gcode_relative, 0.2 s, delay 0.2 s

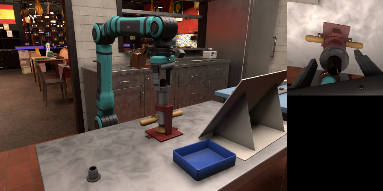R 663 -27 208, 0 0 -100, 30 -95 0, 82. Base. Camera 1229 -555 380, -77 58 -26, 61 79 -1

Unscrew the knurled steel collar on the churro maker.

G91 G1 X-0.1 Y0.0 Z-0.4 A0.0 B0.1 C0.0 S42.0
